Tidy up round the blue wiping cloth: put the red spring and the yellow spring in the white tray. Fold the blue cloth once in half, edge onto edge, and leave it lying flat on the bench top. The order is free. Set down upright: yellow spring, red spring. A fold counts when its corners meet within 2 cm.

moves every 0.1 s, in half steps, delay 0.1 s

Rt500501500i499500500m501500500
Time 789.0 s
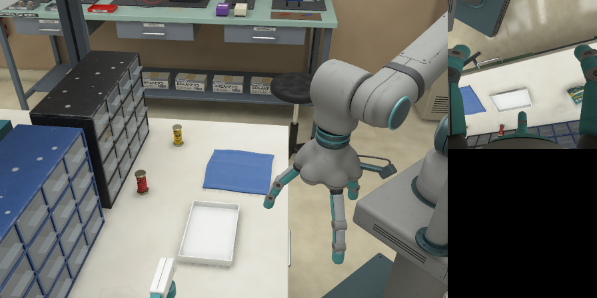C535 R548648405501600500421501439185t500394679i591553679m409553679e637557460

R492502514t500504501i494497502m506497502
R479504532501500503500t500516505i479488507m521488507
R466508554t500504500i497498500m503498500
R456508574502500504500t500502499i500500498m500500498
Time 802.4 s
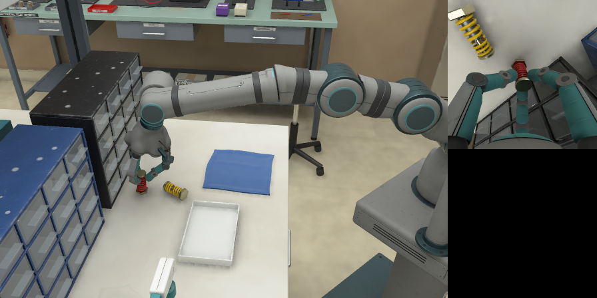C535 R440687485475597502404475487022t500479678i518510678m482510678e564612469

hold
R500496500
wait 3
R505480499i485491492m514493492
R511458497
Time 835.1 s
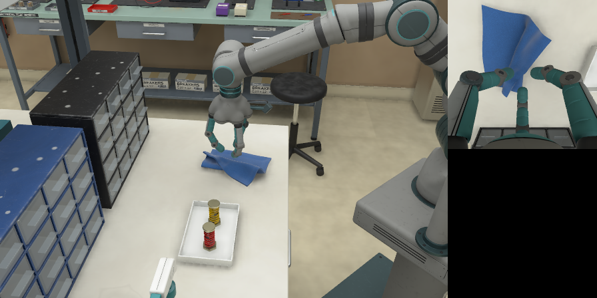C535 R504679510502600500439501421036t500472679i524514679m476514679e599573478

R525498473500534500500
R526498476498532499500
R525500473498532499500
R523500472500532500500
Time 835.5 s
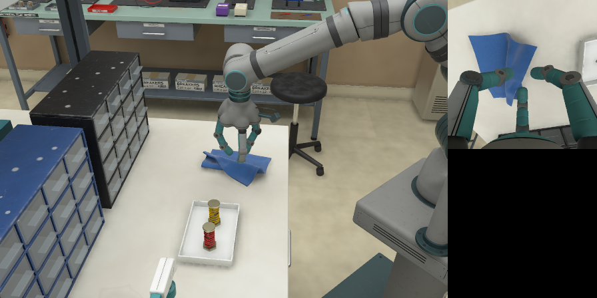C535 R511679502502600500419501442036t500472679i524514679m476514679e605569475

R521500475500530500500
R517500480500526500500
R511500486500518500500
R506500494498508499500
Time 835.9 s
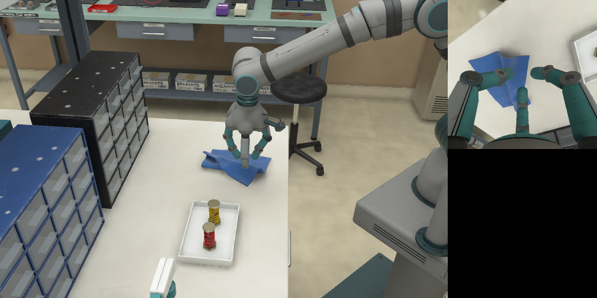C535 R515679497501600500408501462036t500472679i524514679m476514679e609567473

hold
R500500500
hold
R500502500500498500500
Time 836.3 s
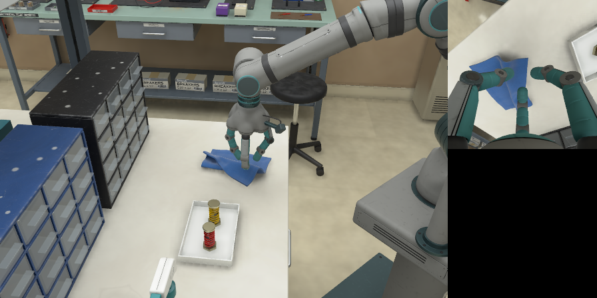C535 R516679496502600499406501465036t500472679i524514679m476514679e610567473

R502512501500490500500
R502522504500482500500
R500532504500476500500
R499538502500472500500
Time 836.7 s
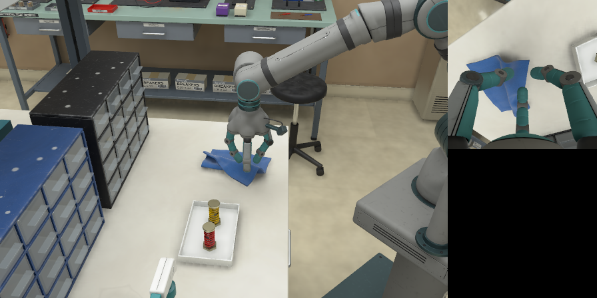C535 R516682496502600499409501458036t500472679i524514679m476514679e609567473

R502546501500474500500
R503548502502480501500
R503540502502490501500
R500528500
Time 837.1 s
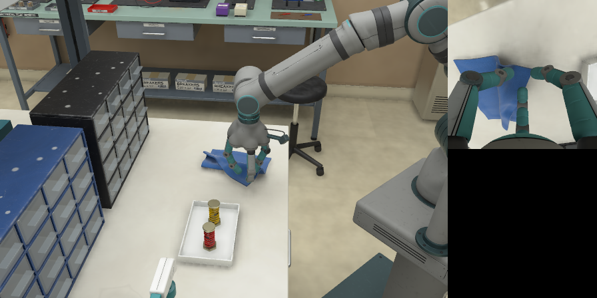C535 R517693497502600500419502441036t500472679i524514679m476514679e605570474

hold
R500504500
hold
hold
hold
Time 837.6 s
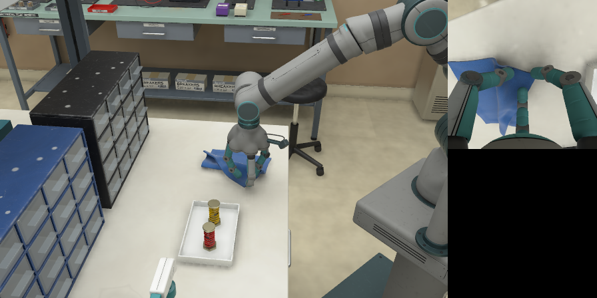C535 R517696497502600500419502441036t500472679i524514679m476514679e604571474

R500502500
R500506500
R500508500
R500506500
R500506500
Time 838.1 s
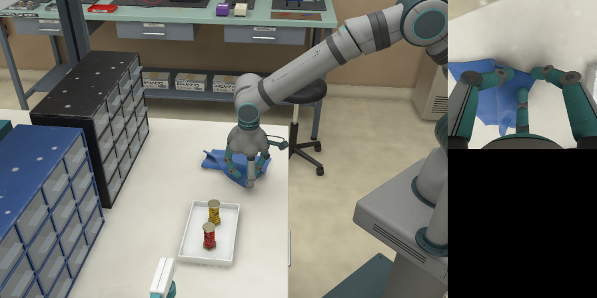C535 R516697497502600500419502441036t500472679i524514679m476514679e603572474

R500508500t500505500i495498500m504498500
hold
R503508499i495498500m503498501
Rt500504501i495497500m503498501
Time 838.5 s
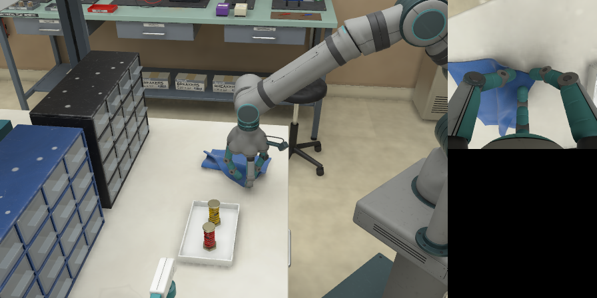C535 R516698497501600501419501441027t500477678i521512679m480512678e603572474

R503506499498500499500t500504501i495497500m503498501
Ri495497500m503498501
R503508499t500505500i495497499m504498500
Rt500505500i495497499m504498500
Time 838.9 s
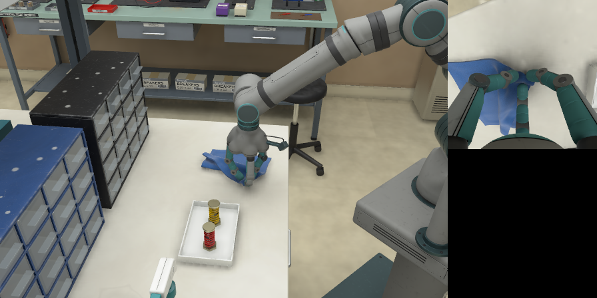C535 R516698497501600500419501441018t500482679i516510679m484510679e603572474

Ri495497499m504498500
Rt500504500i496498500m503498500
Rt500504500i496498500m503498500
Rt500504500i496497500m504497500
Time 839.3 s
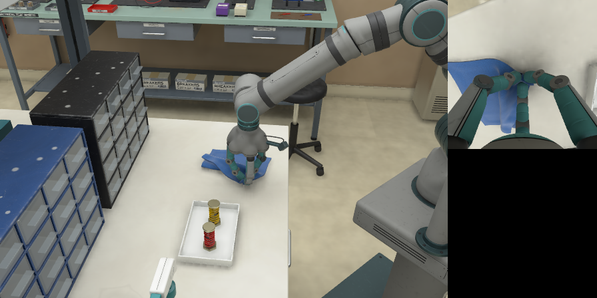C535 R516698497501600500419501441007t500487679i511507679m488508679e603572474

Rt500499500i495497499
Ri496497499m500499500
Rt500508496i490494494m508495495
R505508499t500514493i484491489m515491490
Rt500518491i479488485m520489486
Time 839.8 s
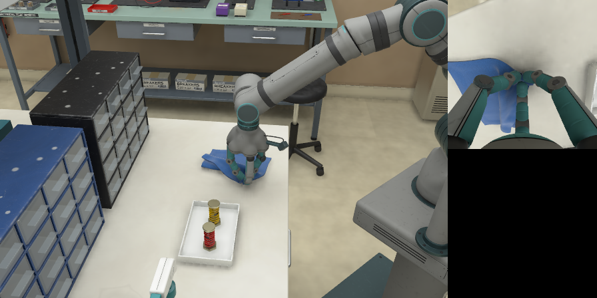C535 R516698497501600500419501441005t500487679i510506680m488506679e603572474

Ri479488485
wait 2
R503488502490500501500
R502470504479500504500
R501454510473500507500
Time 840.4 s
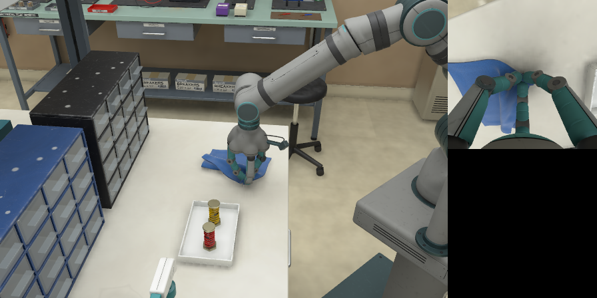C535 R517697497501600497419499441004t500489679i510506680m489507679e603571474

R503450518468500507500
R504458533467500508500
R508472546467500508500
R511488555470500508500
